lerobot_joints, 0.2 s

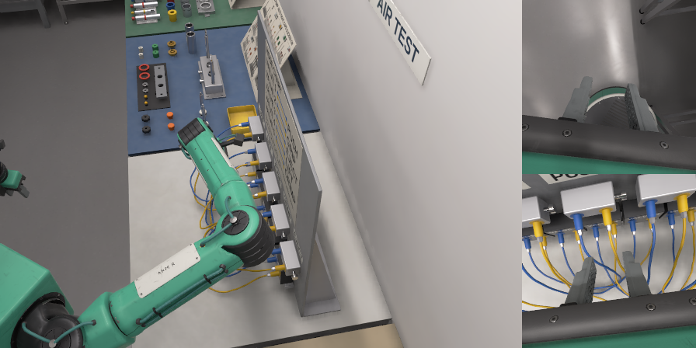R joints 114 36 -114 94 -97 87 -74, 680 -261 278, 29 -35 -89, -77 -64 0, 33. L joints 98 82 -105 143 70 -83 83, 394 347 163, 25 9 -96, 34 -94 1, 40. Torso joints 670. Base. Camera -95 -759 1355, 58 31 -76, 47 -88 0
{"right_j1.pos": 114.5, "right_j2.pos": 35.8, "right_j3.pos": -113.7, "right_j4.pos": 94.3, "right_j5.pos": -97.1, "right_j6.pos": 86.9, "right_j7.pos": -73.8, "right_grip.pos": 30, "left_j1.pos": 98.4, "left_j2.pos": 81.9, "left_j3.pos": -104.6, "left_j4.pos": 143.5, "left_j5.pos": 70.3, "left_j6.pos": -82.9, "left_j7.pos": 83.1, "left_grip.pos": 36, "t1.pos": 670.0, "forward.pos": 0.0, "left.pos": 0.0, "turn_left.pos": 0.0}

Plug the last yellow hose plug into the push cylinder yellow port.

{"right_j1.pos": 116.6, "right_j2.pos": 34.0, "right_j3.pos": -110.9, "right_j4.pos": 95.5, "right_j5.pos": -92.5, "right_j6.pos": 90.4, "right_j7.pos": -72.0, "right_grip.pos": 36, "left_j1.pos": 98.4, "left_j2.pos": 81.9, "left_j3.pos": -104.6, "left_j4.pos": 143.5, "left_j5.pos": 70.3, "left_j6.pos": -82.9, "left_j7.pos": 83.1, "left_grip.pos": 36, "t1.pos": 670.0, "forward.pos": 0.2, "left.pos": -0.2, "turn_left.pos": 0.0}
